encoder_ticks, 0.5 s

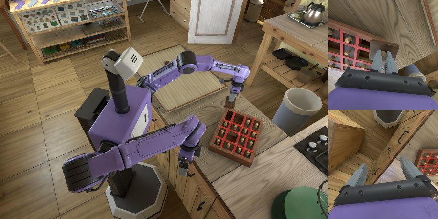R joints 170 31 41 106 4 -107 77, 392 -161 337, 0 0 -100, 0 100 0, 94. L joints 137 3 -29 75 41 -78 -11, 559 434 153, 0 0 -100, 2 100 0, 14. Torso joints 758. Base. Camera 424 -542 1067, -20 63 -75, 96 30 0
3984,2400,2515,3249,2098,832,2923,94,3609,2080,1718,2906,2513,1160,1923,14,758,0,0,2048

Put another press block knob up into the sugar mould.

3984,2400,2516,3249,2098,831,2924,94,3475,2060,1805,2706,2522,1101,1970,9,759,0,0,2048
